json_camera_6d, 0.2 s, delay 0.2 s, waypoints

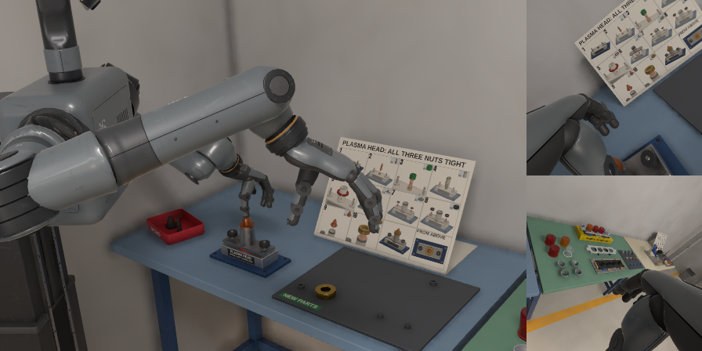R 105 62 981, 7 93 35, 99 -3 -11, 96, tips 17 -13 122, 29 106 123, 6 107 125, -18 107 121. L -18 84 1720, 9 93 35, -65 32 -69, 64, tips 17 -6 124, 27 -87 125, 6 -87 125, -13 -40 66. Camera 853, -7 -93 -35
{"right": {"position": [0.105, 0.062, 0.981], "rotation": [0.095, -0.360, 0.928, 0.993, -0.028, -0.112], "gripper": 0.096, "thumb": [0.017, -0.013, 0.122], "index": [0.029, 0.106, 0.123], "middle": [0.006, 0.107, 0.125], "ring": [-0.018, 0.107, 0.121]}, "left": {"position": [-0.018, 0.084, 1.720], "rotation": [0.759, 0.164, -0.631, -0.646, 0.319, -0.694], "gripper": 0.064, "thumb": [0.017, -0.006, 0.124], "index": [0.027, -0.087, 0.125], "middle": [0.006, -0.087, 0.125], "ring": [-0.013, -0.040, 0.066]}}

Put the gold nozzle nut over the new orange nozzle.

{"right": {"position": [0.106, 0.063, 0.982], "rotation": [0.091, -0.360, 0.929, 0.994, -0.028, -0.108], "gripper": 0.096, "thumb": [0.017, -0.013, 0.122], "index": [0.029, 0.106, 0.124], "middle": [0.006, 0.107, 0.125], "ring": [-0.018, 0.107, 0.121]}, "left": {"position": [0.018, 0.102, 1.681], "rotation": [0.759, 0.172, -0.628, -0.645, 0.330, -0.689], "gripper": 0.064, "thumb": [0.017, -0.006, 0.124], "index": [0.027, -0.087, 0.125], "middle": [0.006, -0.087, 0.125], "ring": [-0.013, -0.040, 0.065]}}
